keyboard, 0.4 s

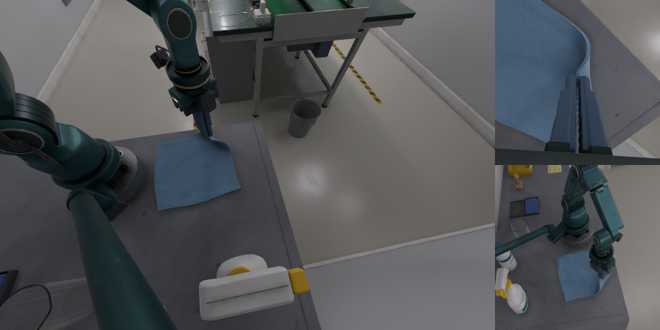R -103 331 268, -3 100 0, 69 2 73, 3. Camera 387, 0 88 47, 100 0 0

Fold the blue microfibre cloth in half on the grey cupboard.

> a28 r22 s23 k2 e14 j2 z2
